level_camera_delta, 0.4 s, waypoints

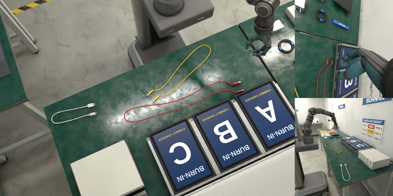R 335 1067 566, -49 86 -10, 81 42 -41, 26, tips 13 18 104, 20 57 105, 5 57 105. Base. Camera 2081, -6 94 33, 100 7 0

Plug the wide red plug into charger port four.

R496537489515446521498t500502500i500501500m500501500
